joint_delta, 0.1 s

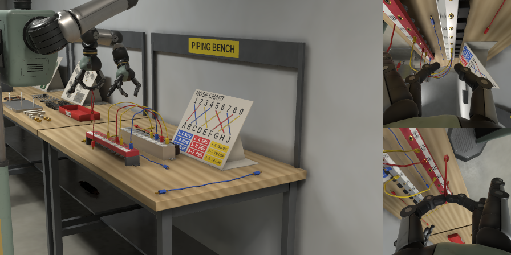R joints 115 -4 -99 111 -70 19 47, 350 101 284, 0 1 -100, -94 35 0, 0, tips 0 -11 129, 23 89 140, 0 5 131, -23 78 145. L joints 88 48 -95 75 -68 38 -65, 593 224 235, -8 -64 -76, 99 -12 0, 28, tips 0 23 145, 23 -102 129, 0 -22 147, -23 -102 129. Torso joints 876. Base. Camera -490 -2064 608, 52 83 -21, 85 -53 0

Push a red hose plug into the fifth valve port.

R501486501480499505495500t500504498i500501500m500493496r500500500 L475487508505524481517499t500500500i500500500m500500500r500500500 B500500500
